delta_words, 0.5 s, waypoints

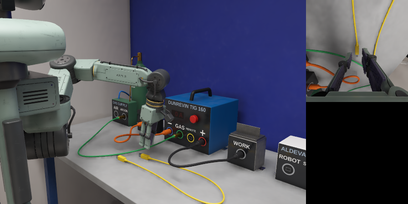R -18 375 971, -16 98 12, -60 0 -80, 28. Base. Camera 450, 0 22 98, 100 0 0

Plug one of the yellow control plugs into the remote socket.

R right 3 down 13 away 5 tipnear 9 tipleft 2 close 9 B500500500
